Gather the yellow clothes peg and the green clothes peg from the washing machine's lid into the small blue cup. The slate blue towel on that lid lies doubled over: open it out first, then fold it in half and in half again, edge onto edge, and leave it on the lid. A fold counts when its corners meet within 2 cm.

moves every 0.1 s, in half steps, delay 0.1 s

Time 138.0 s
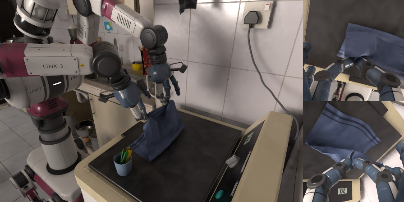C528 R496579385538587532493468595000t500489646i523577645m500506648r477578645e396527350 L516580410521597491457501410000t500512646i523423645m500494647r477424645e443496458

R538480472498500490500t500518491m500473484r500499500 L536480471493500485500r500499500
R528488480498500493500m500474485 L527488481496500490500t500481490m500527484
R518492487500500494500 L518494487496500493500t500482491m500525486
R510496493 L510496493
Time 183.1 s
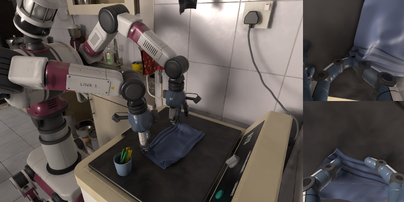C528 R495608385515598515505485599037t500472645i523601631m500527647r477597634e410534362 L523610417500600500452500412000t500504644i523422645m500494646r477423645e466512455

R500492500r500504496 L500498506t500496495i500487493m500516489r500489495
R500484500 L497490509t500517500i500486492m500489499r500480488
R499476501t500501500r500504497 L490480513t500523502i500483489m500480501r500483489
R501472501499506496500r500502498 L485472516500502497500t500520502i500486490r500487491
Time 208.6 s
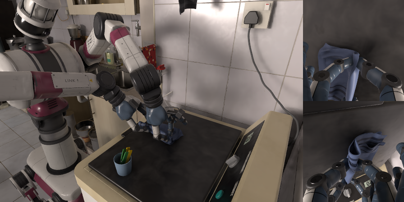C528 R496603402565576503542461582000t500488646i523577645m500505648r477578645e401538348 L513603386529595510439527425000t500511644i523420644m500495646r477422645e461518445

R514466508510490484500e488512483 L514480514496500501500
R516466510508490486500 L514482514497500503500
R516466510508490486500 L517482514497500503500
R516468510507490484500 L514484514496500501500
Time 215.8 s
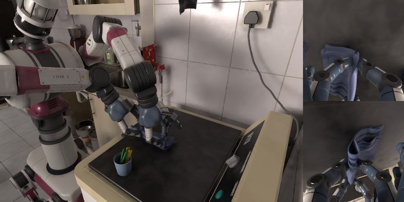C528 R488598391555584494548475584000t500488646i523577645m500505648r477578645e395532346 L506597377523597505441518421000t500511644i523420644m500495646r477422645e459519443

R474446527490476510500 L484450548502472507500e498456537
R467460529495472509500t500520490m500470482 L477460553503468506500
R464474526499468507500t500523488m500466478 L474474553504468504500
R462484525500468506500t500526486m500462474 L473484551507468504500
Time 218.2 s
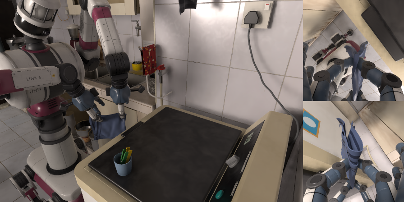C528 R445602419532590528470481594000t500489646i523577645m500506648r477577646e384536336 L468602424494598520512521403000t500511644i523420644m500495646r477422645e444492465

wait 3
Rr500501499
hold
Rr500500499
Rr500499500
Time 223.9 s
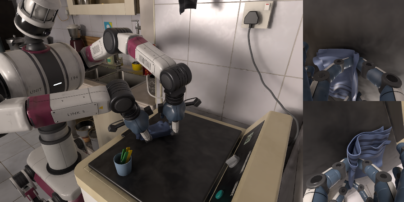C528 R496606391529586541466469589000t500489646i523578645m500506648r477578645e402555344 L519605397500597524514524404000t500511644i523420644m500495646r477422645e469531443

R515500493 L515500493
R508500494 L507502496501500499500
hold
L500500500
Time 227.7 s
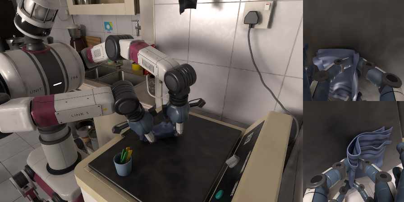C528 R499606390529586541466469589000t500489646i523578645m500506648r477578645e404556347 L521605396501597524514524404000t500511644i523420644m500495646r477422645e470538442

R496478516491504497500 L497478514494500500500
R496474518490504499500 L496474518493500499500
R495470520489504497500 L495472520493500499500
R493470521489504497500 L493470521493500499500e499448538
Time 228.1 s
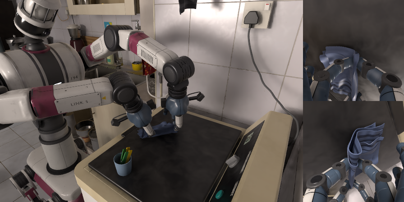C528 R498601393531588536468475591000t500489646i523578645m500506648r477578645e404551347 L521600399501598520514520403000t500511644i523420644m500495646r477422645e470529445

R495472520489504497500 L496472518493500499500e498456534
R498478517491504497500 L498478517493500499500
R497484511493504499500 L497486511
R499488507 L499488507497500500500
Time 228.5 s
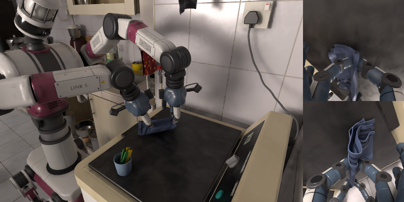C528 R497596397534590528470482594000t500489646i523578645m500506648r477578645e404545349 L520595402502599515514515402000t500511644i523420644m500495646r477422645e469520452

R499492504497502500500 L499494504
hold
L500500500
hold
hold
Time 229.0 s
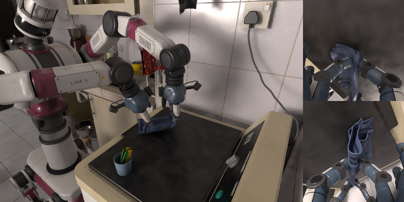C528 R497594397535590526471484594000t500489646i523578645m500506648r477578645e404542350 L520594403502599514514514402000t500511644i523420644m500495646r477422645e468517453

hold
R500498500501498501500 L499494499503500503500
R500496500501498504500 L499488499504500507500
R499494499503498508500 L499484499506500508500
R499492499504498510500 L499482499509500508500
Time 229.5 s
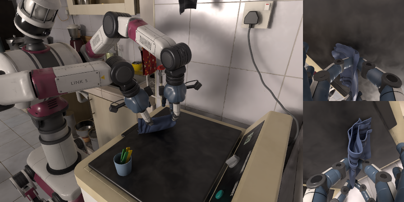C528 R497594398533590527471483594000t500489646i523578645m500506648r477578645e405542350 L520593403500599516514516402000t500511644i523420644m500495646r477422645e469519453

R497492500503498508500 L497482497509500508500
R497492500504498507500 L497484497507500507500
R499492499503498506500 L499488499504500507500
R500496500501498504500e506508506 L499490499503500506500
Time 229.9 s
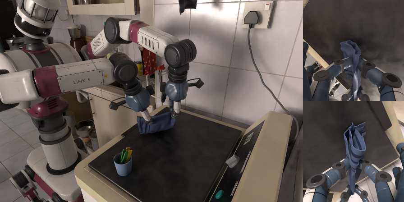C528 R496592397527591530471478593000t500489646i523578645m500506648r477578645e406543352 L519589403495598521513522403000t500511644i523420644m500495646r477422645e470523450

L500496500503500503500
R500500500
hold
hold
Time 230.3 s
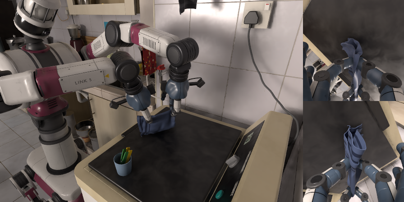C528 R496592397525592531470477593000t500489646i523578645m500506648r477578645e407544353 L519588403492597523512524404000t500511644i523420644m500495646r477422645e471526448

R499498501 L499498501
R493492504499498501500 L494492506500498500500
R486482509497496500500 L488488513497496500500
R478474517497494500500 L478482523497492500500
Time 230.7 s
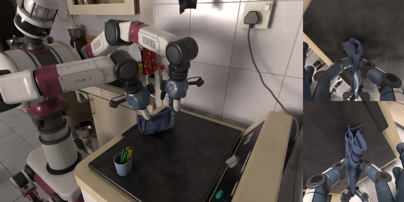C528 R495591398525592530470477593000t500489646i523578645m500506648r477578645e407543353 L518587403492597523513524404000t500511644i523420644m500495646r477422645e470525449

R468470525499490501500 L467478535499490501500
R462470533500484503500 L457480545500488503500
R458474538503480503500 L453484555503486506500
R457484545506478506500e499504496 L450490560506486508500e480446547
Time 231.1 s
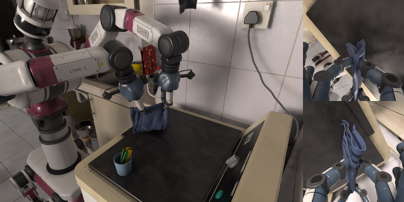C528 R489585404521592532462478590000t500489646i523578645m500506648r477578645e405539352 L511583411490597521520523405000t500511644i523420644m500495646r477422645e466512456

R457492548506476508500 L449496562507486510500e481454546
R459500549507476510500t500520491m500470482 L450500563507484510500e482460541
R460500547507476510500t500518492m500472484 L452502565507484510500e482464541
R461502546504474507500 L452504562506482508500e482466544
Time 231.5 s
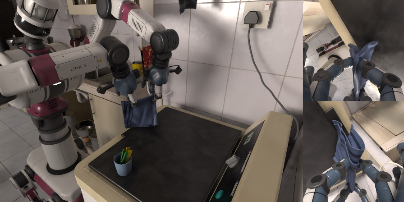C528 R479583414511592539449472581000t500489646i523578645m500506648r477578645e405540352 L500583425481595524529529409000t500511644i523420644m500495646r477422645e462502466

R463504545502474507500 L452506562503482508500e474466536
R464506543499474507500 L452506562500480508500e458464521
R464510543500474506500 L452508559499480507500e449466509
R467518540499474504500 L453518558499480507500e449474501
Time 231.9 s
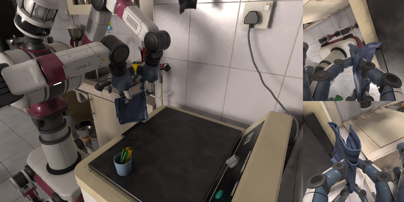C528 R470584425498592540434468568000t500489646i523578645m500506649r477578645e408541355 L488584440472594521541531414000t500511644i523420644m500495646r477422645e452492474

R471530539499476504500 L459530555499482507500e455482492
R479546530497480503500 L470546543499486504500e473494482
R485558519499486501500 L479556527499490501500e490506473
R490558510 L489556514e501516465
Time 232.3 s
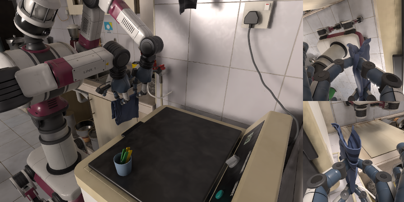C528 R466591431490592538426468559000t500489646i523578645m500506649r477578645e410544358 L482592448468593517548531418000t500511644i523420644m500495646r477422645e447490472

R497550503 L497550506
R500536500 L500536500
R499524501 L499524501
L500512500
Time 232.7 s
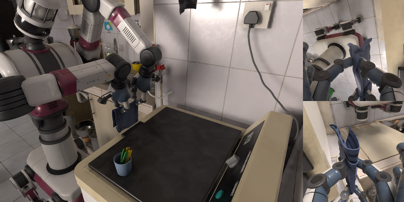C528 R465601432490592538425468558000t500489646i523578645m500506649r477578645e411549357 L481601449467593516549531419000t500511644i523420644m500495646r477422645e448493467

R500504500
hold
R500500500
hold
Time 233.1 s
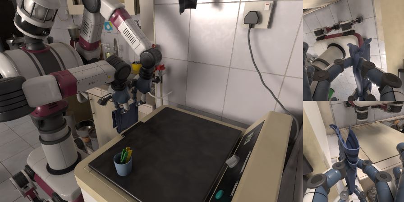C528 R465602432490592538425468558000t500489646i523578645m500506649r477578645e411549357 L481602449467593516549531419000t500511644i523420644m500495646r477422645e449493466

hold
hold
hold
hold
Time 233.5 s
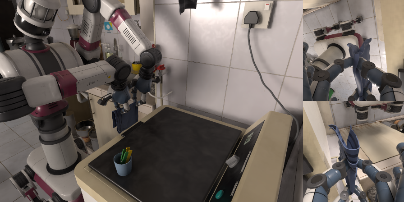C528 R465602432490592538425468558000t500489646i523578645m500506649r477578645e411549357 L481602449467593516549531419000t500511644i523420644m500495646r477422645e449493466

hold
hold
hold
R507502493499500499500 L507500493
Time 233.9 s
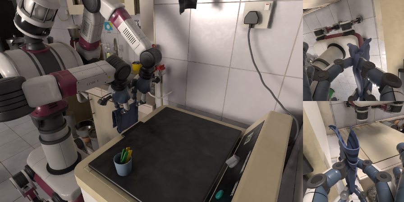C528 R465602432490592538425468558000t500489646i523578645m500506649r477578645e411549357 L481602449467593516549531419000t500511644i523420644m500495646r477422645e449493466

R515504484497500497500 L517502486499498499500
R522506477496500496500 L524506478494498497500
R528506474496502496500 L528506474493498496500
R532506470494502494500 L532504470494498494500
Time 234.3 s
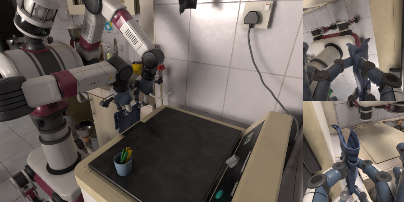C528 R469603428492593536425470559000t500489646i523578645m500506649r477578645e412549357 L484603446468594514550529418000t500511644i523420644m500495646r477422645e450495465

R535506467494502494500 L535504467496498496500
R536506465494500494500e504508504 L536506465494500497500
R537504464496500496500 L538506467494500497500
R536504465496502496500 L538504467494498494500
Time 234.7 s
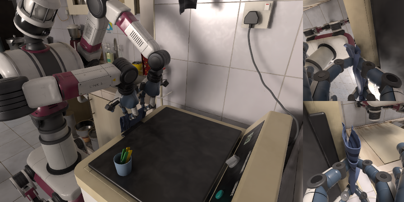C528 R476604421495594533424475560000t500489646i523578645m500506649r477578645e412550358 L492604439470595510551525418000t500511644i523420644m500495646r477422645e454498463

R536504465496502496500 L536502465494498494500
R536504465497502494500 L536502465
R538504467497502494500 L539504465494498497500
R537504464496502496500 L537504464494498497500
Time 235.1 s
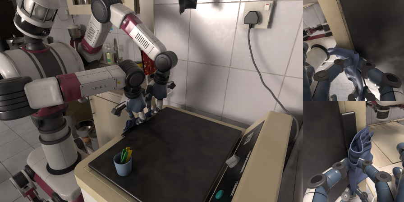C528 R484605414499595531424479562000t500489646i523578645m500506649r477578645e413550360 L500605431473596507552521417000t500511644i523420644m500495646r477422645e458503460

R536502465496500496500 L536502465496498496500
R536502465496500496500e510508515 L536502465496500496500
R536502465496502496500e512510517 L536502465496500496500
R538502467496502496500 L538502467
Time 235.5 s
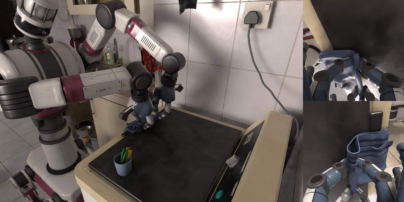C528 R491605406501596528424482563000t500489646i523578645m500506649r477578645e415551363 L507605424475597504553517417000t500511644i523420644m500495646r477422645e463508457

R538502467496502496500 L538500467494498497500
R536502465t500520491m500470482 L535502467494498497500
R535502467497500497500 L535502467
R531502471496500496500t500518492m500472484 L531502471497500497500
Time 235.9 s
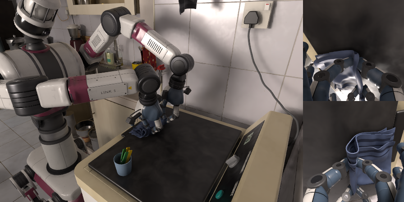C528 R499606399503596527424485564000t500489646i523578645m500506649r477578645e419553368 L515606416476597501554514417000t500511644i523420644m500495646r477422645e467515455

R525502477t500518491 L525502477
R518500484497502497500 L518500484497498497500
R513500490 L514500488
R507500493 L507500493
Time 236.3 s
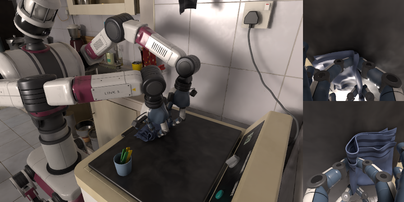C528 R504606394505597525425487564000t500489646i523578645m500506649r477578645e422554375 L520606411478598500555512417000t500511644i523420644m500495646r477422645e471521453

hold
L500500500
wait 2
Rt500515493i500502499m500476486r500502499 Lt500472483i500498499m500539470r500498499
Rt500505496i500512494m500490493r500511494 Lt500486492i500490494m500520486r500488494
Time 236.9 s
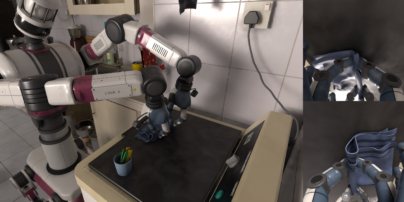C528 R504606394505597525425488565000t500489646i523578645m500506649r477578645e422554375 L520606411478598499555512417000t500511644i523420644m500495646r477422645e471521453

Rt500493498i500514492m500508497r500521488 Lt500504499i500486492m500495498r500482489
Rt500489499i500517489m500514498r500518489 Lt500511501i500482488m500485501r500484490
Rt500488500i500513491m500516499r500513491 Lt500513501i500486489m500484501r500489492
Rt500492501i500511492m500510501r500508494 Li500492494r500491492
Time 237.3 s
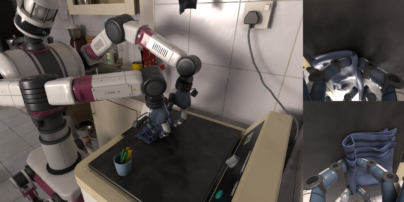C528 R504606393505597525425488565014t500483644i523593636m500514646r477596634e422554375 L520606411478598499555512417011t500516644i523404635m500487646r477405635e471521453

Rt500497501i500507494 Lt500504501i500496496m500495501
Lt500501500i500498498
Ri500501499 Lm500501500
Rm500499500 Lt500497499m500505498r500499500
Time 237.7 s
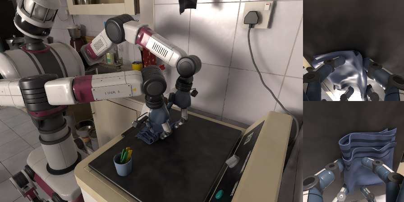C528 R504606393505597525425488565026t500478645i523600632m500521647r477601630e422554375 L520606411478598499555512417026t500523645i523398630m500478647r477398629e471521453

Rr500502498 Lt500494498i500504503m500509497r500501501
Ri500503497 Lt500493498i500506505m500509497r500506505
Lt500501501i500499499m500497502r500500501
Lm500494502r500498498
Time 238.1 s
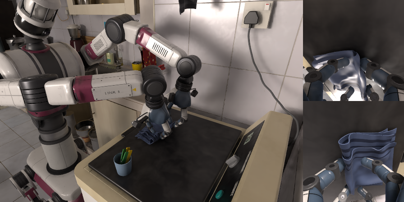C528 R504606393505597525425488565025t500478645i523601631m500520647r477601631e422554375 L520606411478598499555512417013t500518643i523402632m500487644r477401632e471521453

R500492500500500497500i500503497 L499492501
R496476501497502494500 L496476504499498499500
R485462507497502494500 L482462510497496500500e485462519
R471458516501500496500e474474452 L464458521500496503500t500501500e475450523
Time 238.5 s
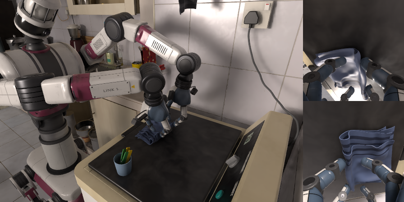C528 R504603394508597523425490565025t500478645i523600631m500520647r477601631e421552373 L520603412479598498556511418023t500521645i523398629m500480646r477398629e470520453

R458464523506498500500e475484451 L445464531504494507500
R447476527511496508500 L431478537507494510500
R447484527513496512500 L429484537509494511500
R451492525513496512500 L436492535509496511500
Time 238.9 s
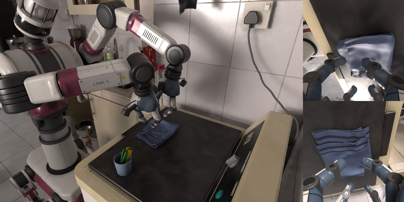C528 R495596399506596528424486564025t500478645i523600631m500520647r477601631e415548363 L508596418474597500559516421024t500522645i523398629m500480646r477398629e463508458

R464498518512496511500 L451496528507498510500
R475500512509496508500 L466500518506498508500
R487498507504498504500 L479500510
R494498506
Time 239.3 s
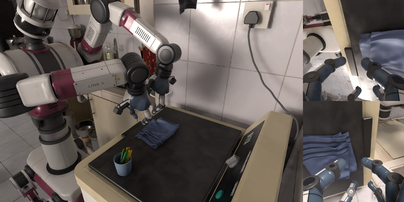C528 R487595403499594534424477561025t500478645i523600631m500520647r477601631e413548359 L498596424468595504559523423024t500522645i523398629m500480646r477398629e458503459

R499500501501500501500
hold
hold
R500506503500498497500 L496508501494502497500
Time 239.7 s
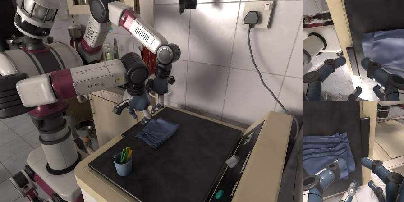C528 R487595403498594535424476560025t500478645i523600631m500520647r477601631e412548359 L497596424468595504559523423024t500522645i523398629m500480646r477398629e457502459

R499514504500498494500 L493516502489502495500
R500522506498498493500 L490526502483504492500
R501526504500498492500 L490534502480504489500
R501528504500496492500 L489536503480504489500
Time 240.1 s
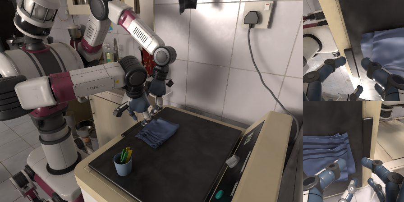C528 R487599404502594534422480559025t500478645i523600631m500520647r477601631e412549358 L496600424472596496558513420024t500522645i523398629m500480646r477398629e457500462

R501528504501496493500 L490534502483504492500
R501526504e497520492 L494528500489502495500
R500522500500500497500e498518493 L499522501494502497500
R500516500 L500516500
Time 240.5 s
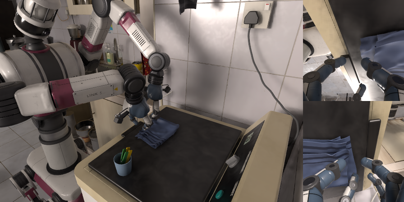C528 R488604405505594535420483558025t500478645i523600631m500520647r477601631e411552355 L494607424477596486557502418024t500522645i523398629m500480646r477398629e458499467

R499512501 L500512500500500500500
R500512500 L499510501
R501510499 L500508500
L500504500
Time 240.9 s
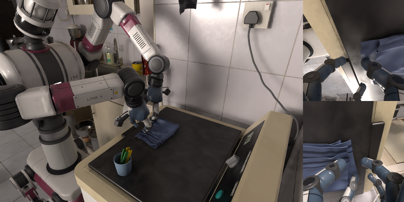C528 R488607405505594535420483558025t500478645i523600631m500520647r477601631e411554355 L494609424477596486557502418024t500522645i523398629m500480646r477398629e459500466

L500502500
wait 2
R500504500 L500504500
R500506500 L500506500t500501500
hold
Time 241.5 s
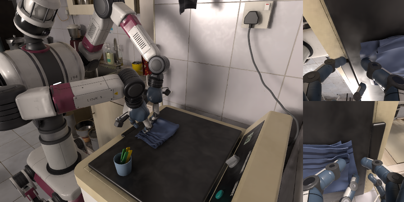C528 R488608405506594535420483558025t500478645i523600631m500520647r477601631e411554355 L494609424477596486557501418024t500521645i523398629m500480646r477398629e460500466

hold
hold
R499502499t500500499 L499506501t500502501
R497502494 L499508501
R497502492
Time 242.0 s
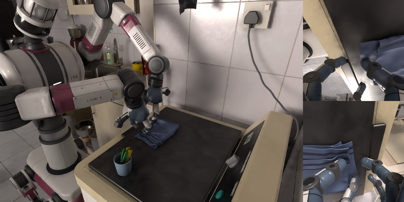C528 R487608405506594535420484558024t500479645i523600631m500520647r477601631e411554355 L494609424477596485557501418024t500521644i523398629m500480646r477398629e460500466

R496502490t500499500
R496502490
R496500490t500498501 Lt500503502
R496500490
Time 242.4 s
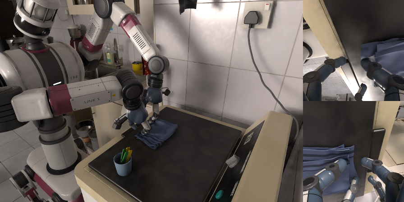C528 R486608403506594535420484558024t500479644i523600631m500520647r477601631e409554353 L494609424478596485557500418024t500521644i523398629m500480646r477398629e460500466

R496502490
Rt500498501 L500508500
hold
hold
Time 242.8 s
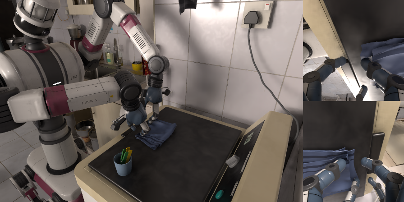C528 R485608401506594535420484558024t500478645i523600631m500520647r477601631e408554352 L494609424478596485557500418024t500521645i523398629m500480646r477398629e460500466

R501496499
R501492499
R503484500 Lt500504501
R501478501t500501500 Lt500504502
R501474501t500501500 Lt500505502
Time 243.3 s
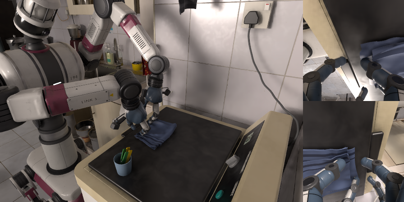C528 R485606401506594535420483558026t500477645i523600631m500520647r477601631e408552352 L495609424478596485557500418023t500521645i523398629m500480646r477398629e460500466

R500474500
R503478500
R503484500
hold
